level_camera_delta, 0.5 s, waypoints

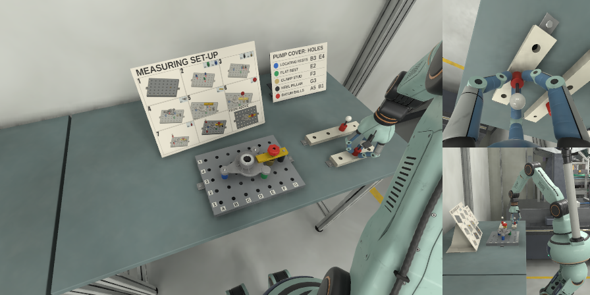R 466 585 444, 0 100 0, -32 0 95, 20, tips 0 -17 147, 17 10 147, -15 9 147. Base. Head -18 52. Camera 624, 0 79 62, 100 0 0

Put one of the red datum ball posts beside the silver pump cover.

R500498500500500500482t500509496i487493494m514492492 B500500500 E501500
